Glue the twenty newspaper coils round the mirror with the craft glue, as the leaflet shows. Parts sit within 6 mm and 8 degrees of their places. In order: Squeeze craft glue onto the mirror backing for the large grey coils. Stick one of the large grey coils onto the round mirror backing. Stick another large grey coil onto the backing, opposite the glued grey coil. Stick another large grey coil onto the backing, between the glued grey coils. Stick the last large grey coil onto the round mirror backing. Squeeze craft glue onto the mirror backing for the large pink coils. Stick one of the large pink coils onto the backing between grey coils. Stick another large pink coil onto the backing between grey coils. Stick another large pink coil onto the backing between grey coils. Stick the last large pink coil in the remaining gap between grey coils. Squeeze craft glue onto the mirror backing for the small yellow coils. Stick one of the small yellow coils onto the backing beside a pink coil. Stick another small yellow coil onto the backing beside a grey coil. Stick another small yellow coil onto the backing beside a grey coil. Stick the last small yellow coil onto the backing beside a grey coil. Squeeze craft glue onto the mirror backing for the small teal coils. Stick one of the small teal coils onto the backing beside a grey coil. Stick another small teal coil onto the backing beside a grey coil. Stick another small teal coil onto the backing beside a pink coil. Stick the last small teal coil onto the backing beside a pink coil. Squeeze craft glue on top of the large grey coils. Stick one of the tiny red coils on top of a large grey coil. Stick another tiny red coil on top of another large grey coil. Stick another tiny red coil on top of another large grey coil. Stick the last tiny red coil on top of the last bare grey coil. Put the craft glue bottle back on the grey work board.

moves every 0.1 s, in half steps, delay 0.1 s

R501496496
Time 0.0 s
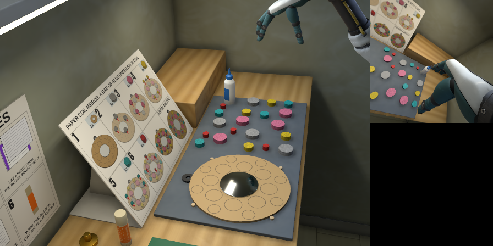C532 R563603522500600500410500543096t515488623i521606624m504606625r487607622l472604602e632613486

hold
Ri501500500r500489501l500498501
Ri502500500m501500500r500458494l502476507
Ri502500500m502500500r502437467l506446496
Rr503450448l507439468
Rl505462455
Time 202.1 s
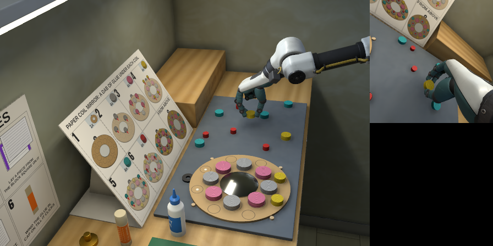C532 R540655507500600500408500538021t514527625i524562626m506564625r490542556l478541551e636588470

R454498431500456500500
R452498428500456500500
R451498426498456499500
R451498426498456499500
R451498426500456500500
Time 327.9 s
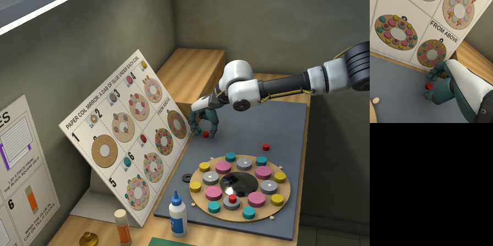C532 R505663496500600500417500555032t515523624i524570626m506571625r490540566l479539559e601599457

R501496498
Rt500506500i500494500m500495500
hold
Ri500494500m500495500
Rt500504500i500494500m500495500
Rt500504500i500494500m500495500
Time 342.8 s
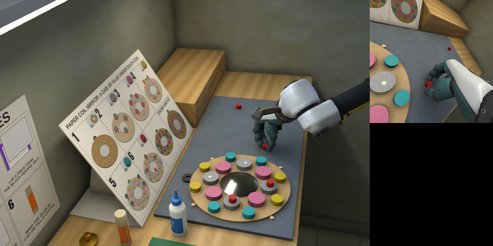C532 R548663477500600500462500592015t515533624i524563625m506562625r490540566l479539559e636596460

Rt500502500i500495500m500495500
Rt500502499i499499500m500499500
Rt501507498i499498499m500498499r500500499l500500499
Rt501512496i499497498m500497498r500500497l501500497
Rt501512496i499495498
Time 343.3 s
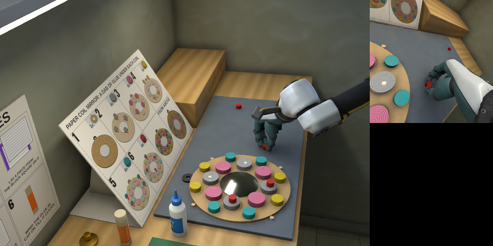C532 R548663477500600500462500592012t515533625i524561626m506560626r490540566l479539559e636596460

Ri499494498m500495497r500500497l501501497
Rr500500497l500500498
Rl500500498
Rm499495498r500500497l500500498
hold
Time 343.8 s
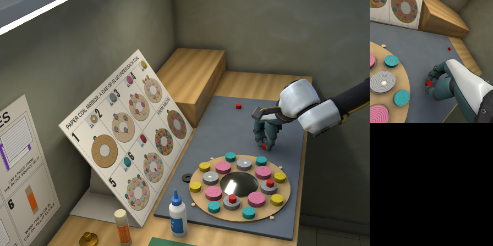C532 R548663477500600500462500592011t515535624i524561625m507560625r490540561l479539555e636596460

Rr500501497l500501498
R498496499
R498486499
R498474499r499501499l500501499
R494464493
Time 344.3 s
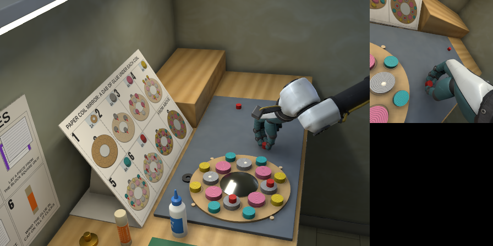C532 R547662477499600500462500592010t515535624i524561625m506560625r490541557l479541552e636595461

R489458485
R475460469t500510497r500501499l500501499
R461466451501498498500
R451478438
R445486432500496500500
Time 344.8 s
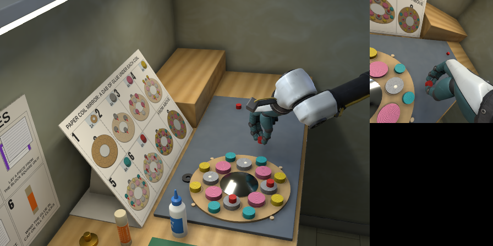C532 R542654470500600500461500592010t515535624i524561625m506560625r490542556l478542551e633596461

R447494433
R453502439500496500500
R464510454
R475516469
R487518484
